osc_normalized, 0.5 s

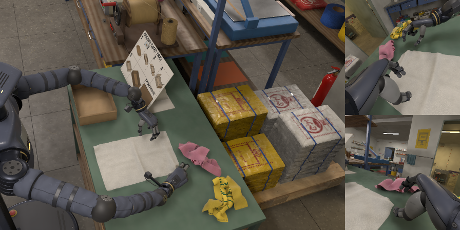R 744 -193 892, 39 63 -67, 81 11 57, 50, tips 15 15 124, 24 79 125, 6 80 125, -10 40 66, -21 39 60. L 658 23 928, -17 -19 -97, -74 68 -1, 46, tips 15 -16 125, 23 -77 125, 6 -77 125, -10 -40 66, -22 -39 60. Base. Camera 224 -1038 2270, 33 62 -72, 93 -36 11

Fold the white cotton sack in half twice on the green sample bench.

[-0.138, -0.083, 0.010, -0.060, 0.033, 0.092, -0.04, 0.000, 0.000, 0.000, 0.000, 0.000, 0.000, 0.000, 0.000, 0.000, 0.000, 0.000, 0.000, 0.000, 0.000, 0.000, -0.115, -0.279, -0.072, 0.108, -0.042, 0.337, -0.17, 0.000, 0.030, 0.000, 0.000, -0.037, 0.000, -0.001, -0.033, -0.001, 0.000, 0.000, 0.000, 0.000, 0.000, 0.000, 0.000, 0.000, 0.000]
